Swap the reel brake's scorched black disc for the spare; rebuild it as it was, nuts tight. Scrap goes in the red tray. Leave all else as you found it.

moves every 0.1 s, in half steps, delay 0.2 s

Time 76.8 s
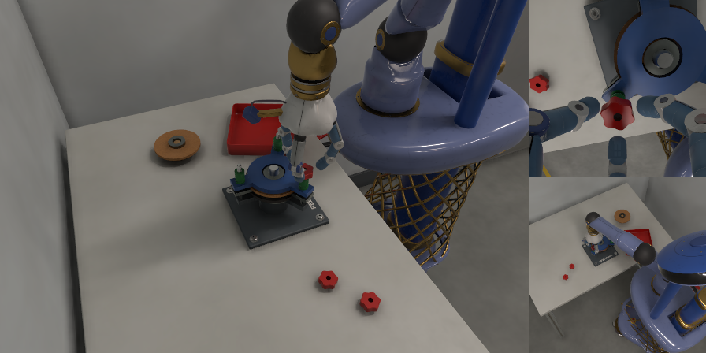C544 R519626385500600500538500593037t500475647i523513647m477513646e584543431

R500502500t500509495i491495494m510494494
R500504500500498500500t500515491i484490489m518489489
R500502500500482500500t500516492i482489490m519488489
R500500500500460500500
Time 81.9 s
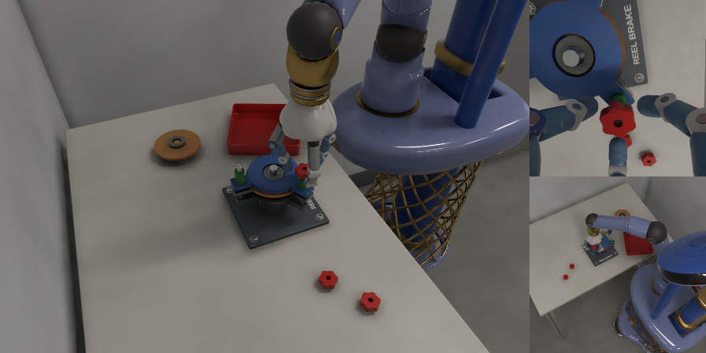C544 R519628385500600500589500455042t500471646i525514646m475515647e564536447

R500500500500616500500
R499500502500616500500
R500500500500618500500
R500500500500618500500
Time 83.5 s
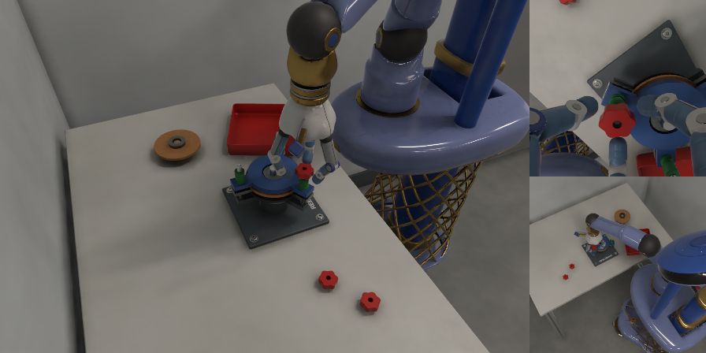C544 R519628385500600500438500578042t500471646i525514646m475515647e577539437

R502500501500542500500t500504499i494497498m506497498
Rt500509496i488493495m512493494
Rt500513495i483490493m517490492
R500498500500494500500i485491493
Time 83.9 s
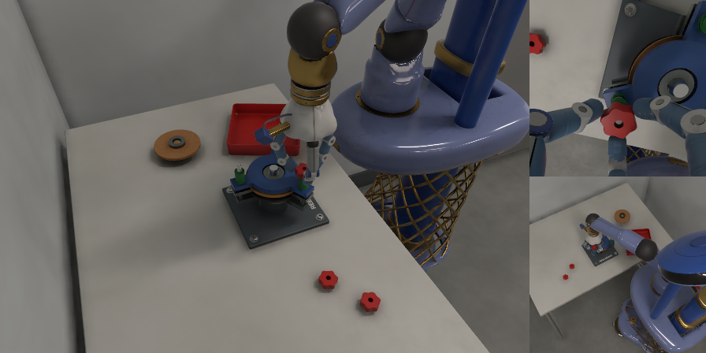C544 R519628385500600500489500599031t500477646i521512646m480512646e580541433

R500498500500470500500i485492493
R499498502500440500500m516493493
R499498502500412500500
R500498500500392500500
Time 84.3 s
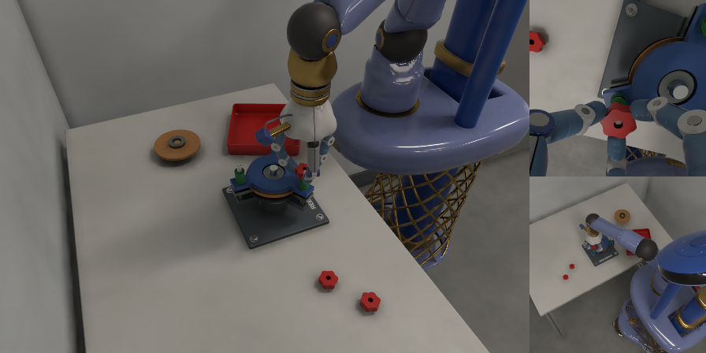C544 R519628385500600500480500598026t500480645i519511646m481510646e580541434

R500498500500384500500
R500498500500382500500
R500498500500384500500e486494512
R500498500500384500500
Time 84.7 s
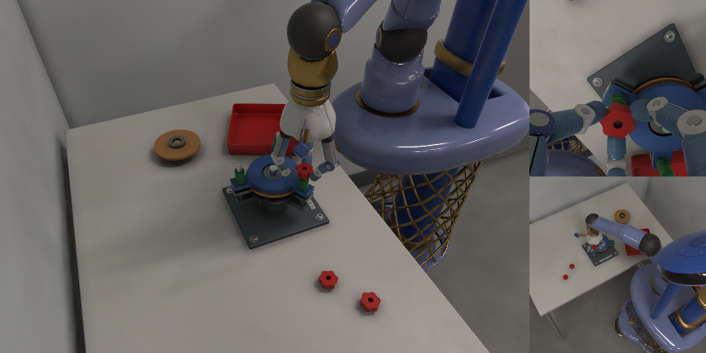C544 R519628385500600500418500557026t500480645i518510646m481510646e575538438

R500498500500382500500
R498498499500382500500
R498498499500382500500
R498498499500384500500
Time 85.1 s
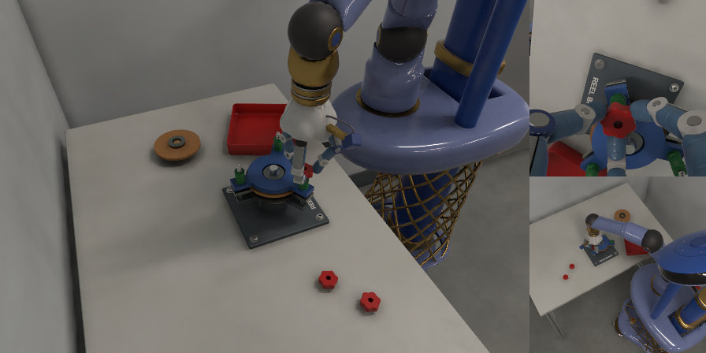C544 R519628385500600500404500472026t500480645i518510646m481510646e572537441

R500498500501384498500m517494492
R500498500501382498500e490500505
R500498500500382500500
R500498500500382500500
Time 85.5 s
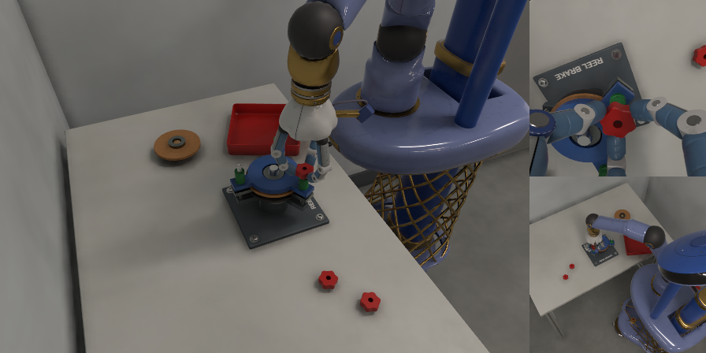C544 R520628385500600500461500408026t500479646i518510646m481509646e568536444

R500498500500382500500
R501498498500384500500
R501498498500384500500
R500500500500382500500
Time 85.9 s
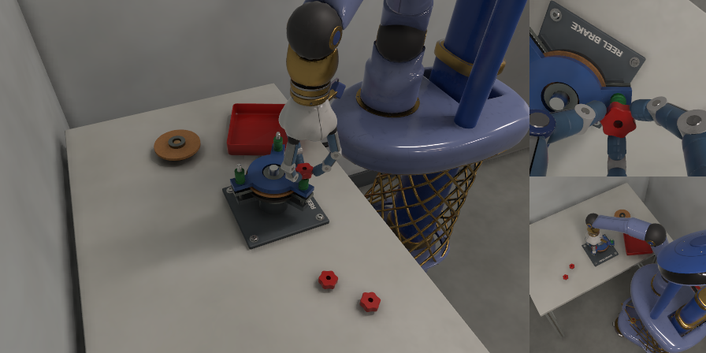C544 R519628385500600500548500412026t500480646i519510646m481510646e566536446

R500500500500382500500e494500505
R500498500500382500500
R500498500500382500500
R500500500500386500500
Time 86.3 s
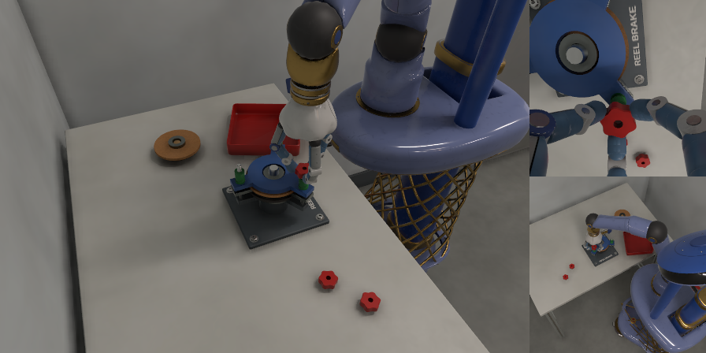C544 R519628385500600500598500482026t500480646i519510646m482510646e563536447

R500498500500402500500
R500498500500426500500
R500500500500458500500
hold
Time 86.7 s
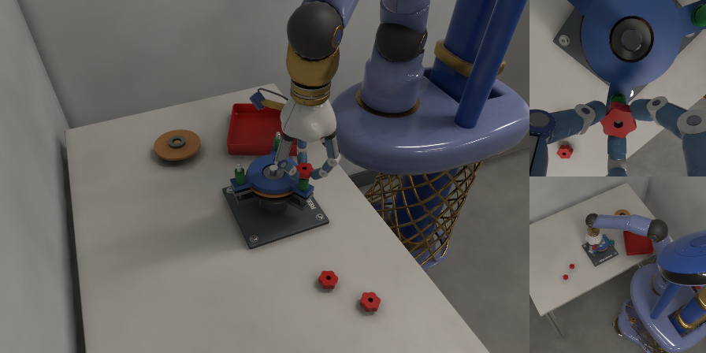C544 R519628385500600500580500560026t500480646i519510646m482510646e561536449

hold
Ri484493492m517495492
Rt500507497i488495495m513496495
Rt500503499i496498498m504498498
Rt500499500i501500500m499500500
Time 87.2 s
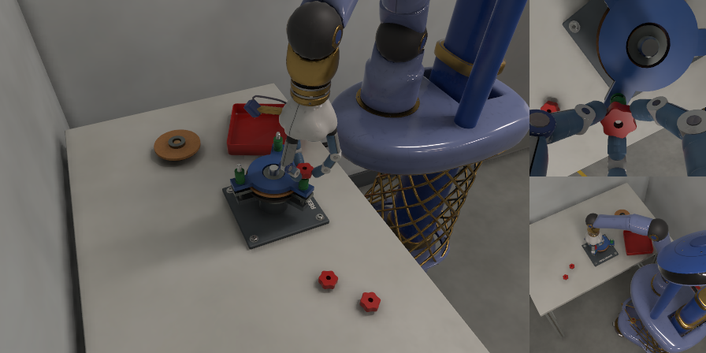C544 R519628385500600500567500574026t500480646i519510646m481510646e560536449

Rt500499500i501500500
R502500501500504500500t500498500i501501500m499501500
R502500501500530500500t500498500i502501500m498501500
R500498500500560500500t500495500i504503500m496503500
R500498500500588500500t500495500i504503500m496503500
R499500502500606500500
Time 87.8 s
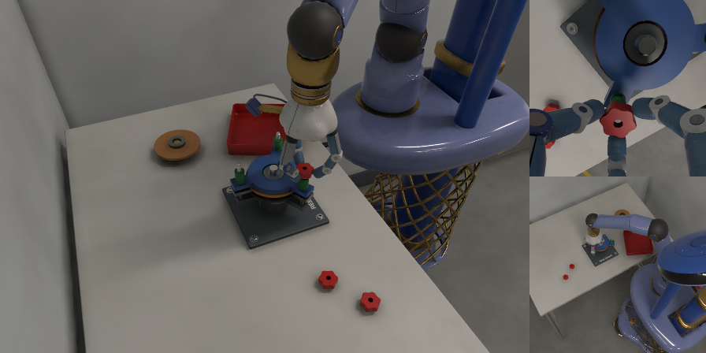C544 R519628385500600500574500567031t500477646i521511646m479511646e561536449

R500500500500614500500e516500488
R500500500500618500500t500499500m499501500
R500500500500618500500
R500500500500618500500
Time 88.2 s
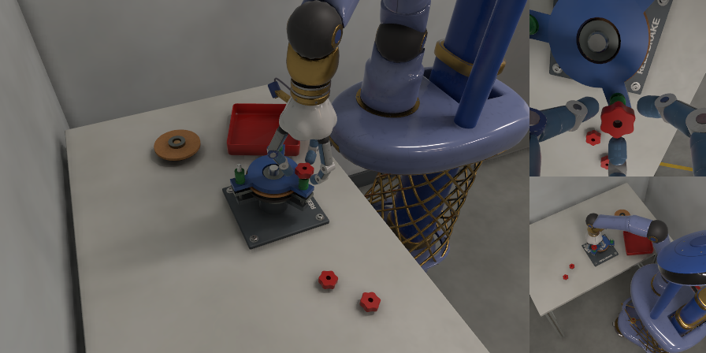C544 R519628385500600500600500498041t500472646i525514646m476514646e563536448

R500500500500618500500
R500500500500616500500
R500500500500616500500
R500500500500618500500e516502488
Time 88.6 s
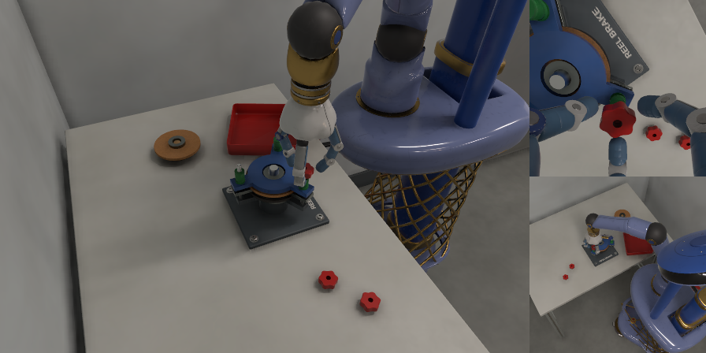C544 R520628385500600500561500420042t500472646i525514646m475514646e565536446

R500498500500618500500
R500498500500616500500
R500500500500616500500
R500500500500618500500
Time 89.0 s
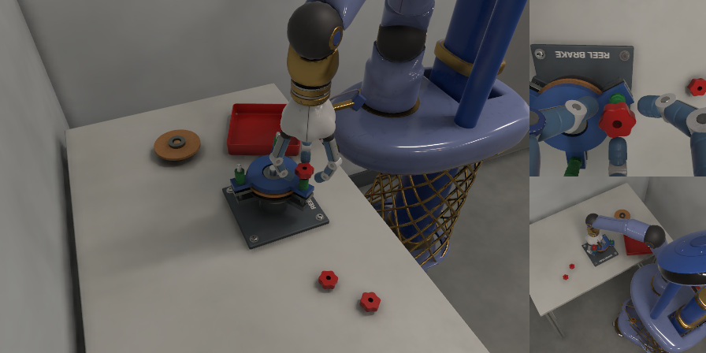C544 R520628385500600500476500403042t500471646i525514646m475514646e568536444

R500500500500618500500e519504487
R500500500500616500500
R500500500500616500500
R499500502500618500500
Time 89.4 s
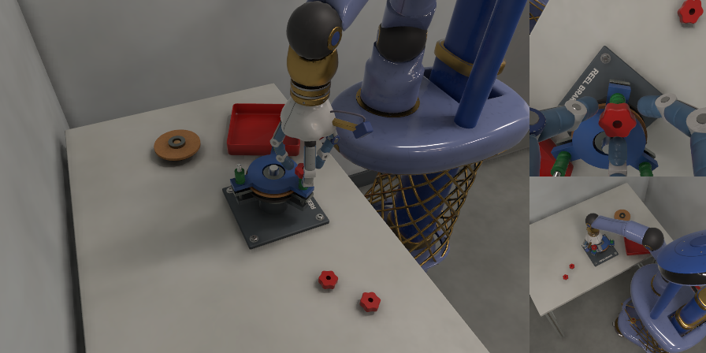C544 R519628385500600500409500458042t500471646i525514646m475514646e571537441

R499498502499618502500
R500498500499616502500e524508482
R500500500500616500500
R501500498500614500500t500501500i498499500m502499500
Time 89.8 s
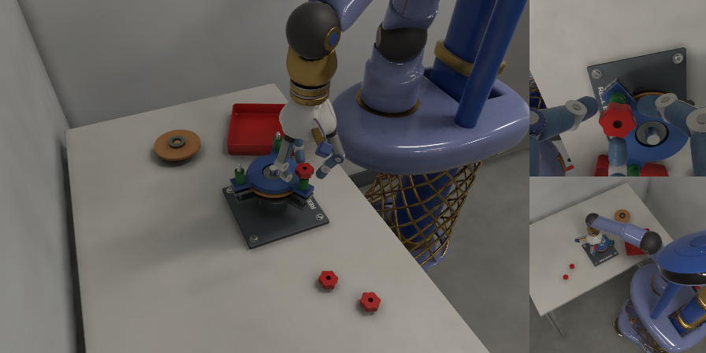C544 R519628385500600500410500544042t500471646i525514646m475514646e574538439

R500500500500598500500t500507500i493497500m507496500
R499500502500574500500t500506500i495497500m505497500
R500500500500540500500t500503499i495497498m505497498
R500500500500514500500t500500501i499499500m501499500
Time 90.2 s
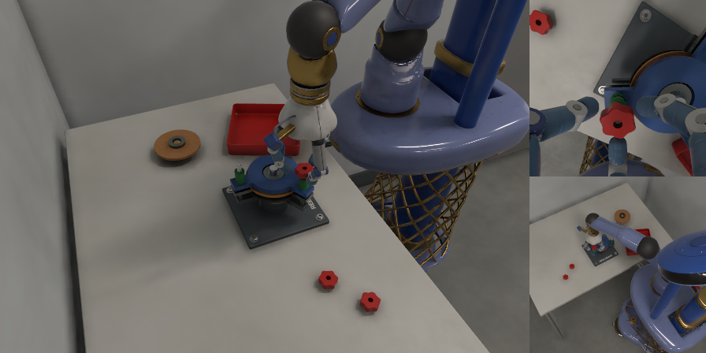C544 R519628385500600500472500596038t500473646i523513646m477513646e579540435

Rt500503501i497498501m499500501
R500500500500494500500i502501501m499500501
R500500500500470500500t500505500
R500500500500440500500t500504498i495497497m506496497
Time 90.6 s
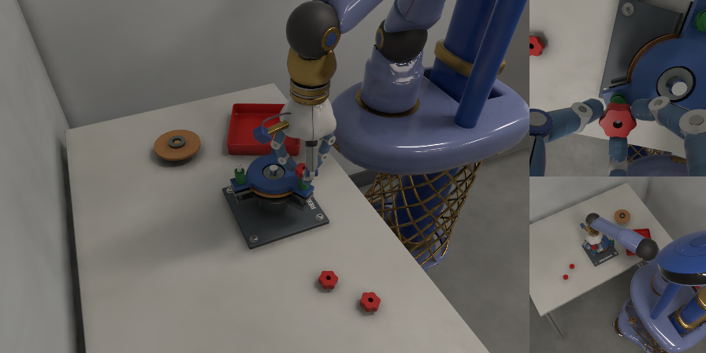C544 R519628385500600500490500600031t500477647i520511646m480512647e580541434

R499500502500412500500t500507496i489494495m511493495
R499498502500392500500t500510495i486492494m514492494e485492516
R499498502500384500500t500511495i486491494m515493494
R499498502500382500500t500513494i486491493m516494493
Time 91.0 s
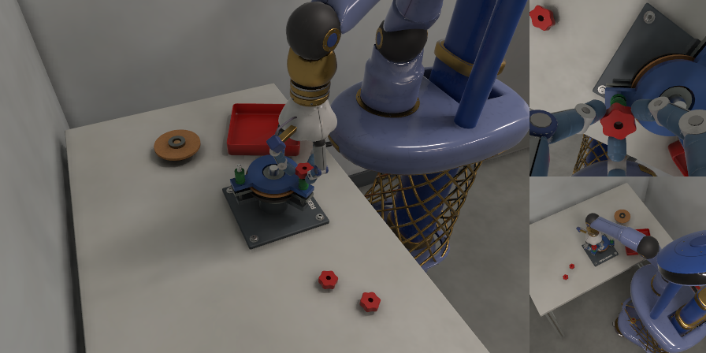C544 R519628385500600500451500587028t500479647i519511646m480510646e577539436

R499498502500382500500
R500498500500382500500
R500498500500382500500i486491493
R499498502500384500500
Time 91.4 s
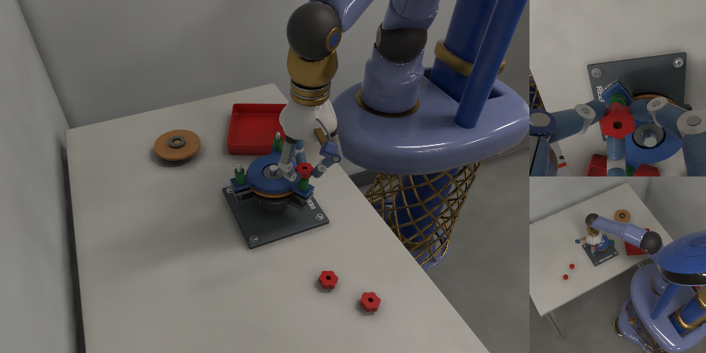C544 R519628385500600500401500516026t500479646i518510646m481509646e573538440

R500498500500384500500e489496509
R498498499501382498500
R498498499501382498500
R498498499500384500500
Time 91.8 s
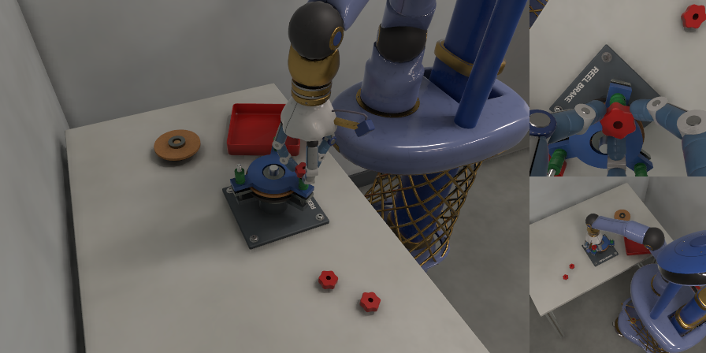C544 R520628385499600500425499434026t500479646i519510646m481510646e570537443

R500498500500384500500
R500498500500382500500t500512495i485490493
R500498500500382500500e492500506
R500498500500382500500
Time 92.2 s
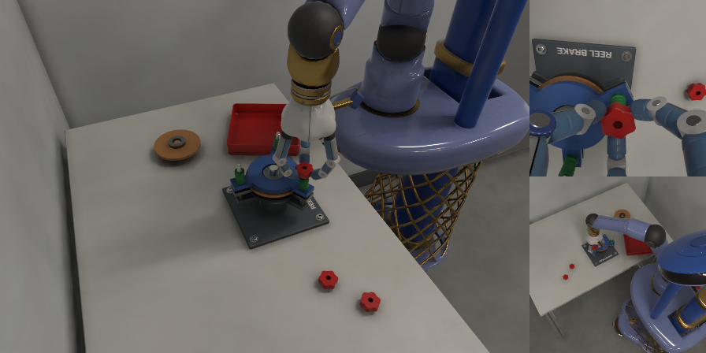C544 R520628385500600500504500400026t500479646i519510646m481510646e567536445

R501498498500382500500
R500498500500382500500
R500498500500382500500
R501498498500384500500
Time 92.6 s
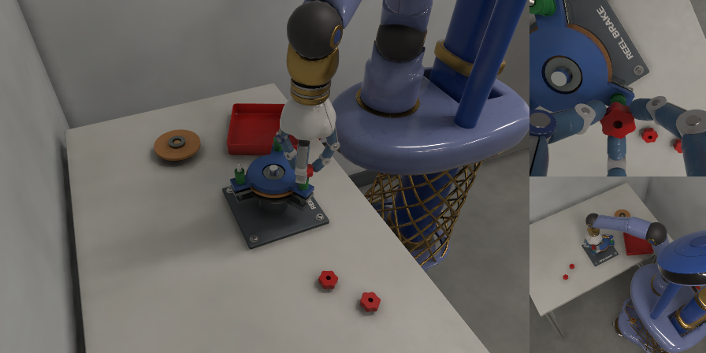C544 R519628385500600500581500441026t500479646i519510646m481510646e564536447

R501498498500384500500
R500498500500386500500i485490492e495500503
R500498500500402500500
R500498500500424500500
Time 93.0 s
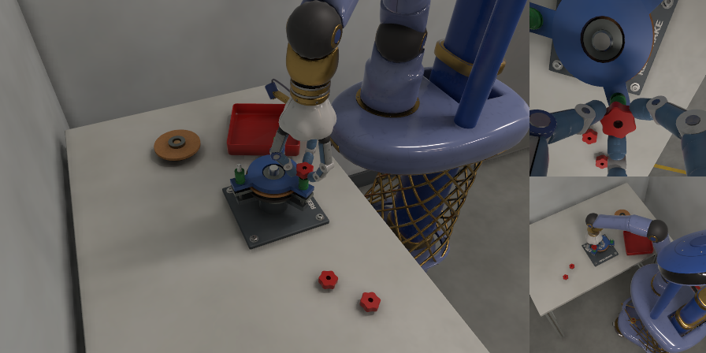C544 R519628385500600500597500526026t500479646i519510646m482510646e561536448

R500498500500458500500
hold
Rt500508497i489493494m510496496
R500498500498500499500
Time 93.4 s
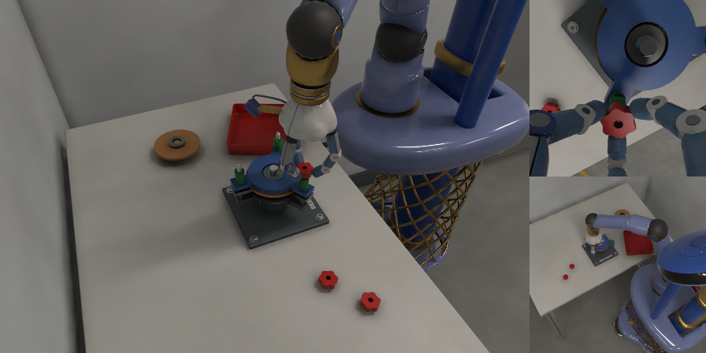C544 R519627385500600501568499574026t500479646i519510646m482510646e560536449

hold
hold
Rt500506498i492494496m508497497
Rt500502499i497498499m503499499
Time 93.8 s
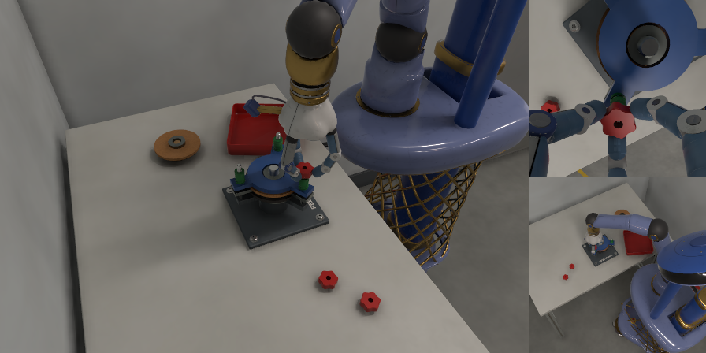C544 R519627385500600500567500574027t500479647i520510646m481510646e560536449

Rt500499500i501500500m499500500
R500500500500504500500t500499500i501501500m499501500
R500500500500530500500t500498500i501501500m498501500
R500500500500560500500t500498500i502501500m498501500
R500500500500588500500t500494500i504503500m495503500
R502500501500608500500
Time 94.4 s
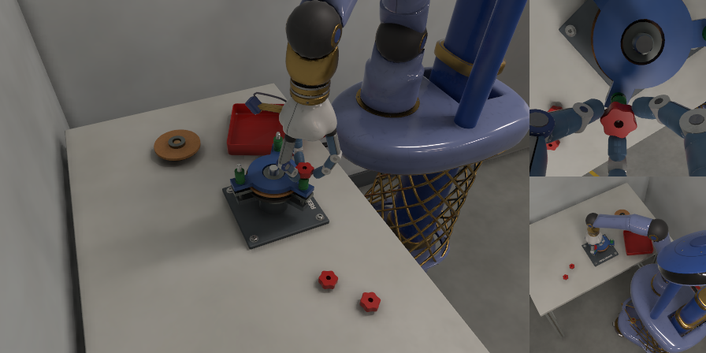C544 R519627385500600500578500562032t500477647i522511647m479511647e561536449

R499498502500616500500i502502500
R499498502500616500500
R500500500500616500500i500501500e514502488
R500500500501618498500
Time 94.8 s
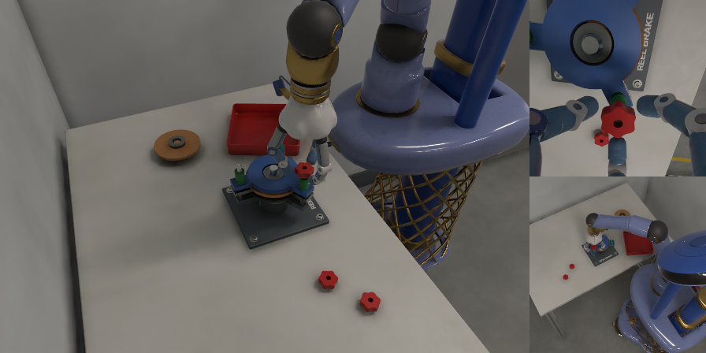C544 R519627385500600500599500486041t500471647i525514647m475514647e563536448

R501500498501618498500
R500500500502618501500
R500500500500616500500
R500498500500616500500
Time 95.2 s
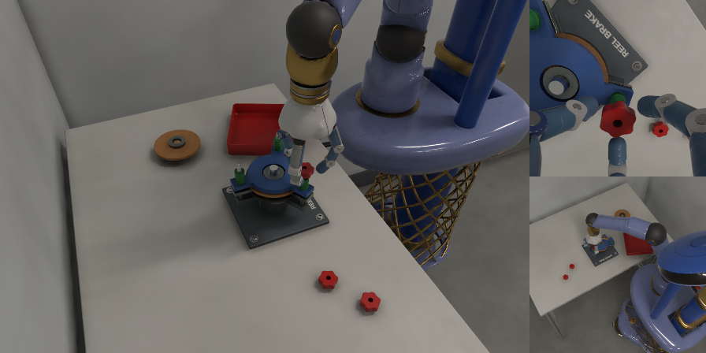C544 R519627385500600500551500414042t500471647i525514647m475514647e565536446

R499498502500618500500e516502488
R500500500500618500500
R500500500500616500500
R500500500500616500500
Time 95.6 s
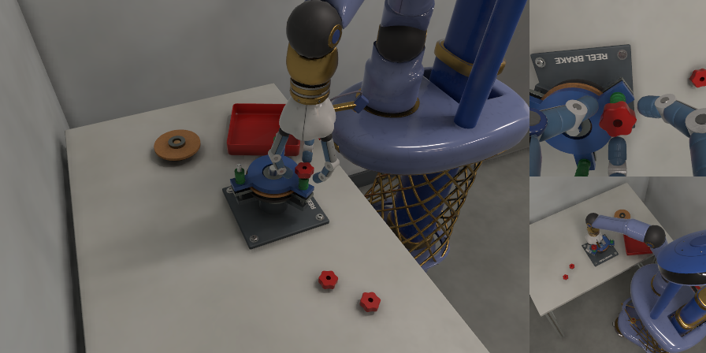C544 R519627385500600500465500406042t500471647i525515647m475514647e568536444

R500500500500618500500
R500500500500618500500e519504485
R500500500500616500500
R502500501500616500500
